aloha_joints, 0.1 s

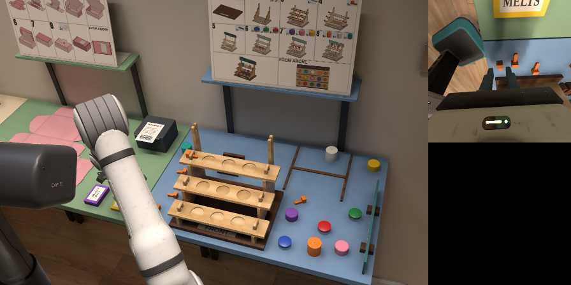R joints -25 39 107 -20 52 -30, 502 137 46, -13 -35 -93, 94 -35 0, 27. Torso joints 480. Base. Camera -417 -141 1090, 75 4 -66, -4 -99 -11
[-0.429, 0.673, 1.875, -0.348, 0.899, -0.527, 0.25, 0.480, 0.000, 0.000, 0.000]

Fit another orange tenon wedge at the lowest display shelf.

[-0.429, 0.694, 1.874, -0.353, 0.881, -0.519, 0.25, 0.480, 0.000, 0.000, 0.000]
